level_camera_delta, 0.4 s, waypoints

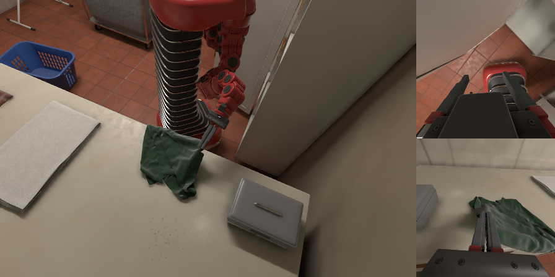R 65 736 426, -48 47 -74, -84 0 54, 3. L 335 1053 1437, 0 100 0, 38 0 -92, 80. Camera 1750, 10 84 53, 99 -12 0

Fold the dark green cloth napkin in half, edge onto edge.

R549546535500491500501 L500500500500500500500
